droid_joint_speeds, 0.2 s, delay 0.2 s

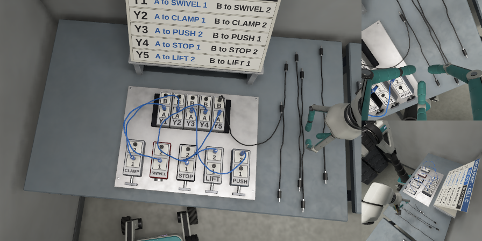R joints 95 89 -90 94 -87 94 -14, 418 -514 235, 1 6 -100, -95 -32 -3, 25, tips 0 -19 199, 16 10 199, -16 9 199. Torso joints 425. Base. Camera 294 -140 1083, 24 -3 -97, -13 -99 -1

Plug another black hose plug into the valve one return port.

[0.00, 0.00, 0.00, 0.02, 0.00, 0.01, 0.02, 0.86, 0.000, 0.000, 0.000, 0.000, 0.000, 0.000, 0.000, 0.000, 0.000, 0.000, 0.000, -0.044, -0.27]
